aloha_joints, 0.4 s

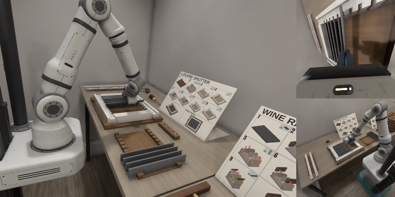R joints -12 20 131 74 46 -52, 440 237 77, 2 71 -71, 3 -71 -71, 5. Torso joints 429. Base. Camera 126 -706 445, 41 85 -32, 91 -41 9
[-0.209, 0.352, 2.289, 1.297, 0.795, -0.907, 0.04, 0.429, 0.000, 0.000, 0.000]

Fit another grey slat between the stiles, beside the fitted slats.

[-0.215, 0.367, 2.284, 1.305, 0.791, -0.912, 0.00, 0.429, 0.000, 0.000, 0.000]
